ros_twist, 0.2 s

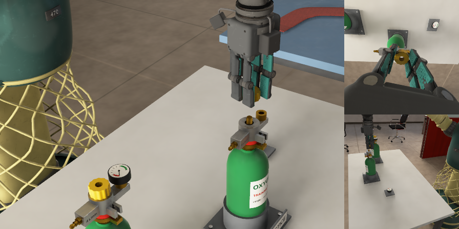R 903 -217 321, 0 0 -100, 35 94 0, 31. Camera 1220 -978 820, -45 70 -56, 85 52 -5

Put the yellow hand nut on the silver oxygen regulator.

twist: {linear: {x: 0.040, y: -0.090, z: -0.041}, angular: {x: 0.01, y: -0.01, z: 0.29}}
gripper: {position: 0.022}
